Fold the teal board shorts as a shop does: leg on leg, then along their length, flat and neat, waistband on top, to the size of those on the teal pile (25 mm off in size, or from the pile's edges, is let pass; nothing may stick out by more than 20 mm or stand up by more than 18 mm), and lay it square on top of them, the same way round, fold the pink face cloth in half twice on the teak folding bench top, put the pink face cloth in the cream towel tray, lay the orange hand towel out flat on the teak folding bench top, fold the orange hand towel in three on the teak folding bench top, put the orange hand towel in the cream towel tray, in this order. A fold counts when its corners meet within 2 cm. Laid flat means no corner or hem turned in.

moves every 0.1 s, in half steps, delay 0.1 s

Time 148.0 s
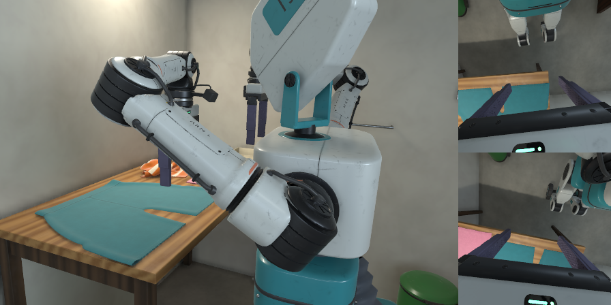C513 R519547518500600500468500405128e591499526 L468560454500600500468500405128e459503381

hold
B500500497
B500500490
B500500480
B500500470
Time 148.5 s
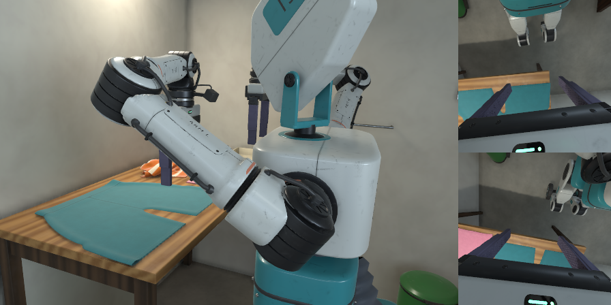C513 R521547518500600500467500406128e593499526 L468560455500600500467500406128e458503382

R503500501 L501500502 B500500461
B500500453
B500500445
B500500438
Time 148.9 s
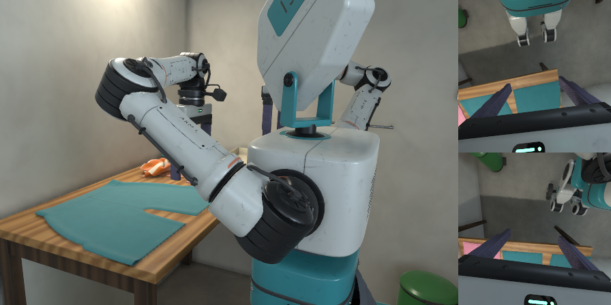C513 R536547522500600500454500411128e606499520 L475560467500600500455500411128e455503393

B500500433
B500500428
B500500425
R502500499 L503500501 B500500423
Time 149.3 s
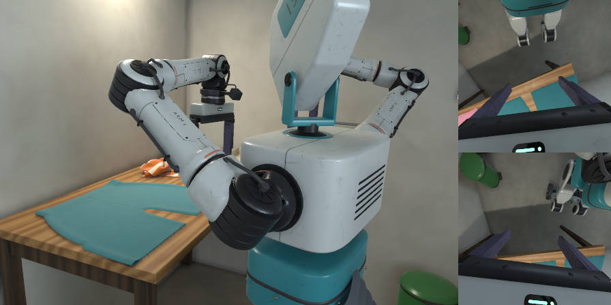C513 R556547523500600500439500421128e627500507 L486560480500600500439500421128e454503413

B500500422
B500500423
B500500425
B500500428
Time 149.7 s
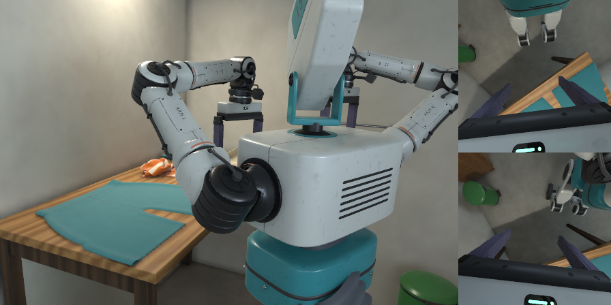C513 R586547517500600500420500440128e648500486 L507560495500600500420500440128e457503437

B500500432
B500500437
L497500499 B500500444
B500500452
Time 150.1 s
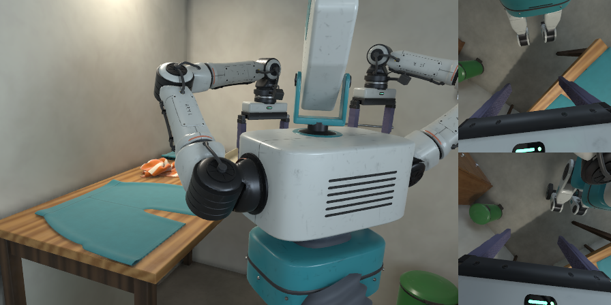C513 R607547508500600500409500458128e661500464 L525560502500600500409500458128e464503456

R498500501 B500500460
B500500469
B500500478
B500500488
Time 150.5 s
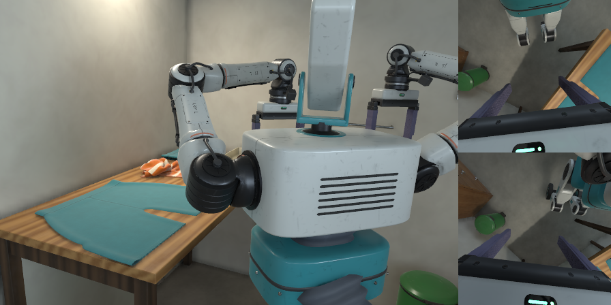C513 R617547501500600500405500469128e666500449 L535560505500600500405500469128e470503467

R498500501 L498500501 B503500496
B513500500
R499500503 B527500501
B540500500
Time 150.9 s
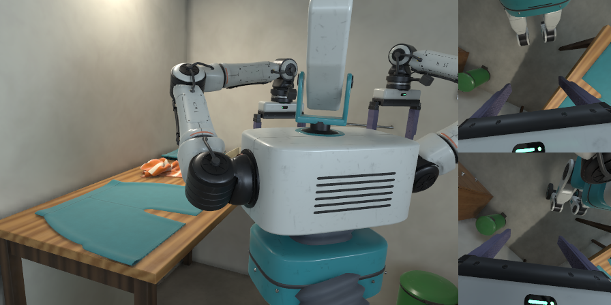C513 R617547503500600500405500470128e666499449 L535559508500600500405500470128e470503471

B550500500
B556500500
B558500500
B555500499
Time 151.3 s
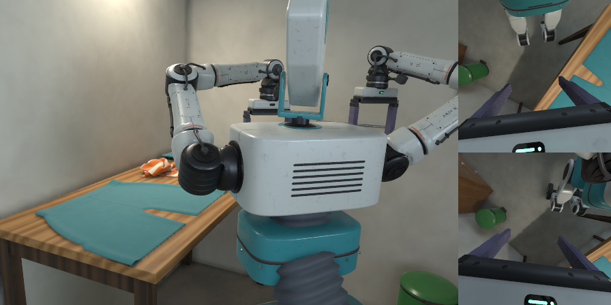C513 R610547526500600500405500470128e660499469 L528560530500600500405500470128e464503491

B548500499
B538500500
B525500500
B510500500
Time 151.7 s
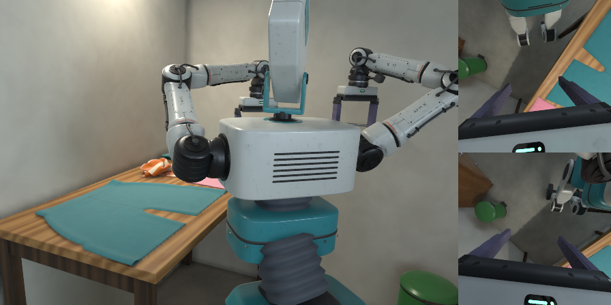C513 R604547544500600500405500470128e653499490 L522560548500600500405500470128e457504512

hold
B499500500
B502500500
B504500500
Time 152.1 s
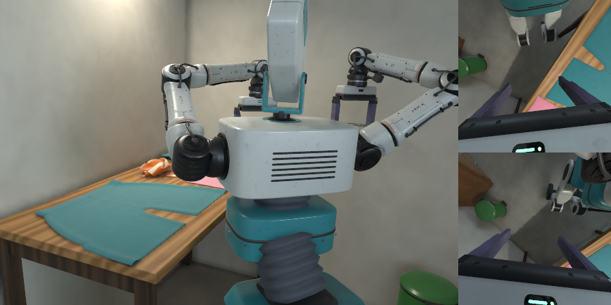C513 R604547545500600500405500470128e653499492 L522559550500600500405500470128e457504514

B505500500
B505500500
B506500500
B507500500
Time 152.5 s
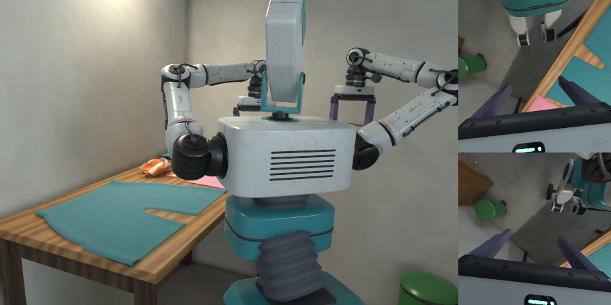C513 R603547548500600500405500470128e652499494 L521560552500600500405500470128e456504516

B507500500
B508500500
B508500500
B509500500
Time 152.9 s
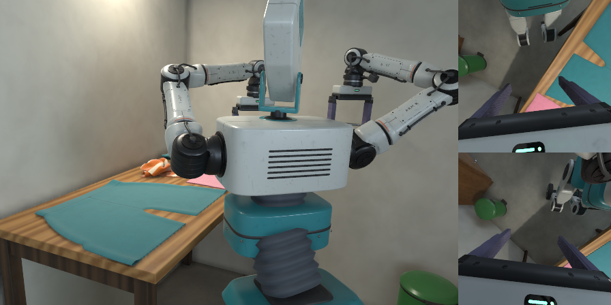C513 R602547550500600500405500470128e651499497 L520560555500600500405500470128e455504519

B509500500
B510500500
B510500500
B510500500
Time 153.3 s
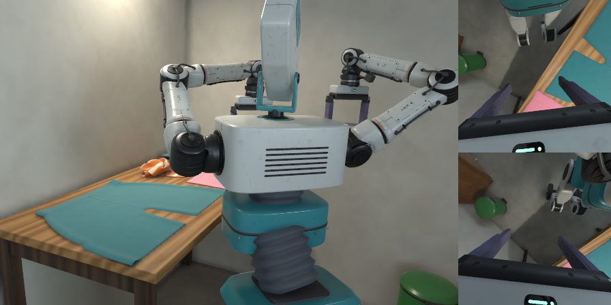C513 R601547555500600500405500470128e650499501 L519560560500600500405500470128e454504523

B510500500
B511500500
B511500500
B510500500
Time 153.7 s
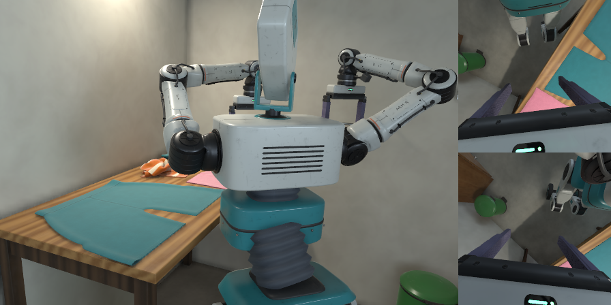C513 R599547559500600500405500470128e648499505 L517560564500600500405500470128e453504527

B510500500
B510500500
L500500500 B510500500
B509500500
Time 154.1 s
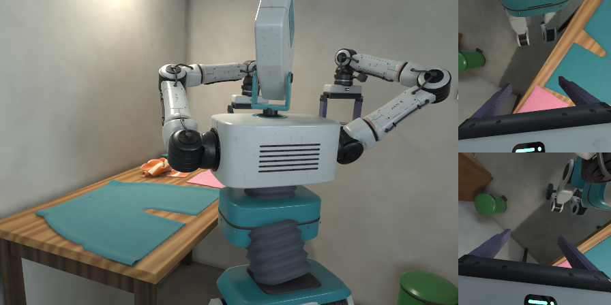C513 R598547564500600500405500470128e647499510 L516560568500600500405500470128e451504532

B509500500
B508500500
B508500500
B507500500
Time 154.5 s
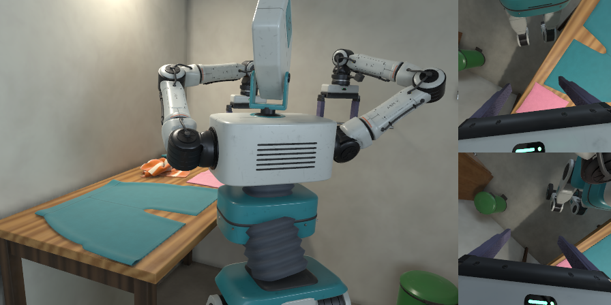C513 R597547568500600500405500470128e646499514 L515560572500600500405500470128e450503536

B506500500
B505500500
B505500500
B504500500
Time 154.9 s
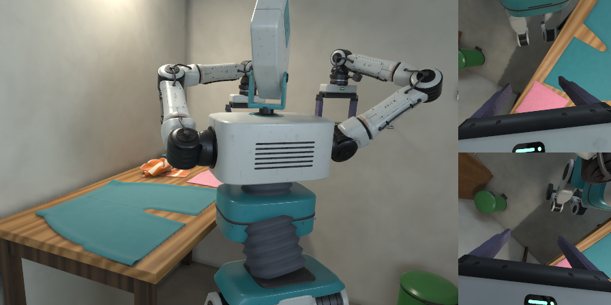C513 R596547570500600500405500470128e645499516 L514560574500600500405500470128e449503538

B503500500
hold
B501500500
hold
hold
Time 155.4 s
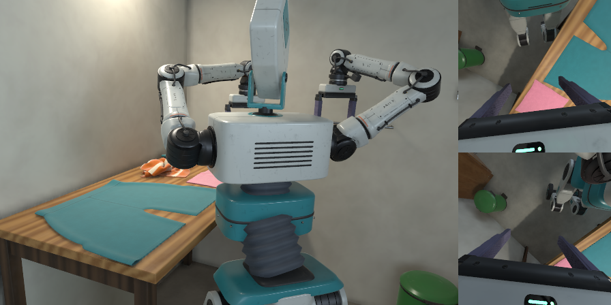C513 R596547571500600500405500470128e645499518 L514560576500600500405500470128e449503540

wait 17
B500500503
B500500510
B500500518
B500500526
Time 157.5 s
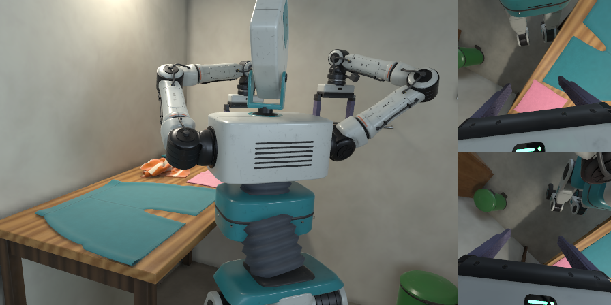C513 R594547573500600500405500468128e644499519 L512560575500600500405500468128e448503539

R498500501 B500500534
B500500541
L497500499 B500500547
B500500554
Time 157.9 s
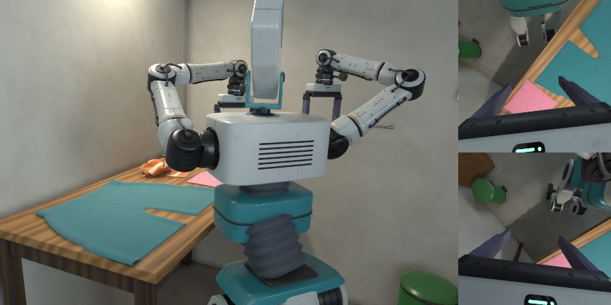C513 R583547579500600500409500458128e640499531 L502560573500600500409500458128e443503530

B500500560
R498500501 B500500565
B500500569
B500500573
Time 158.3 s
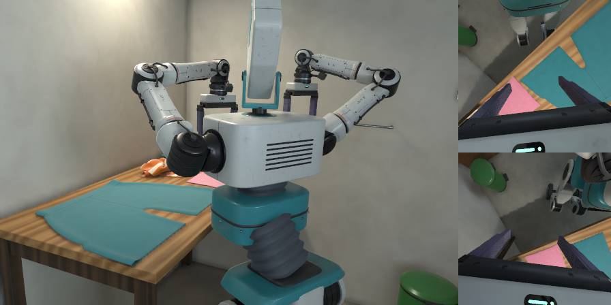C513 R564547588500600500419500441128e629499550 L485560566500600500419500441128e435503514

B500500576
B500500578
B500500580
B500500581
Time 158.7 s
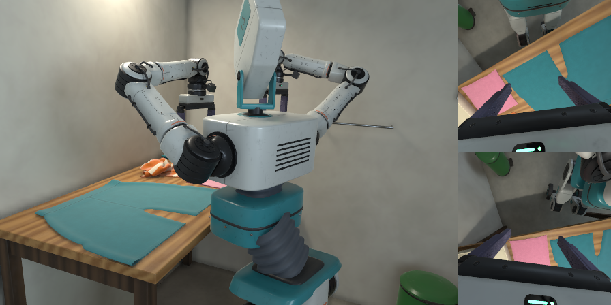C513 R538547593500600500436500424128e611499572 L467560553500600500436500423128e431504491

B500500580
B500500579
B500500577
B500500575
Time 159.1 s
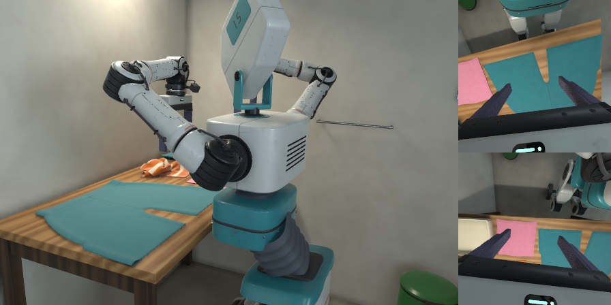C513 R510547592500600500456500410128e586499590 L451560535500600500457500410128e432504466

B500500571
B500500567
L500500500 B500500562
B500500556
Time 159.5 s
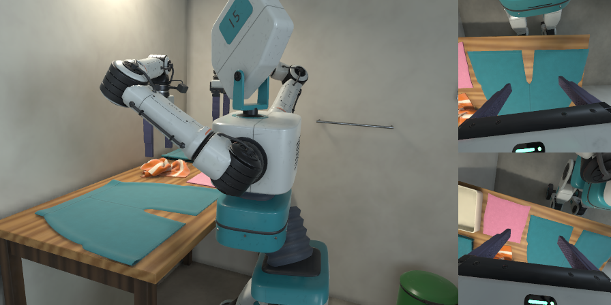C513 R487547586500600500477500403128e561499600 L442560517500600500477500403128e439504445

B500500550
B500500544
B500500537
R501500502 B500500529
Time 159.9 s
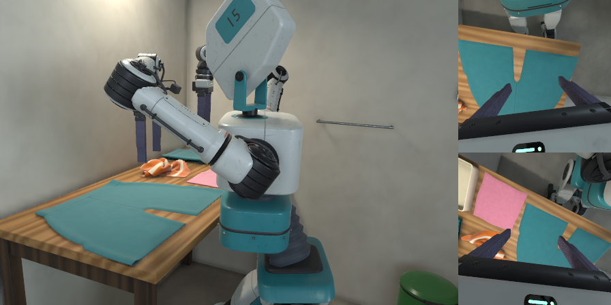C513 R473547578500600500492500400128e542499603 L438560504500600500492500400128e446504431

L501500502 B500500522
R503500501 B500500514
hold
hold
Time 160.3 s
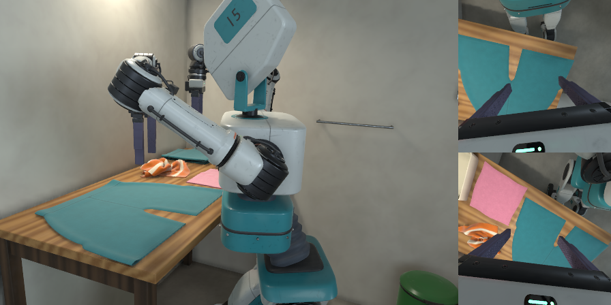C513 R467547575500600500498500400128e534499604 L437560499500600500498500400128e450504426

hold
hold
hold
L497500493500498500500
L494502485500494500495
